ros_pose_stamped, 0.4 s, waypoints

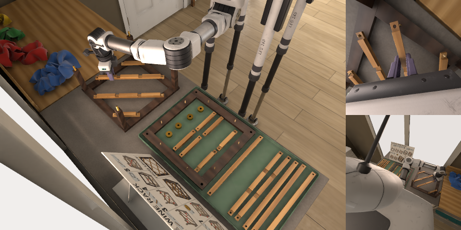R 700 -271 56, 0 0 -100, -70 -71 0, 15. Base. Camera 1024 527 934, -35 -41 -84, -72 70 -4
pose: {position: {x: 0.7002, y: -0.2705, z: 0.0555}, orientation: {x: 0.925, y: -0.380, z: 0.002, w: 0.002}}
gripper: {position: 0.0152}
base: {forward: 0.0000, left: 0.0000, turn_left: 0.000}

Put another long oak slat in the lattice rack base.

pose: {position: {x: 0.6935, y: -0.2773, z: 0.0513}, orientation: {x: 0.926, y: -0.378, z: 0.003, w: 0.001}}
gripper: {position: 0.0002}
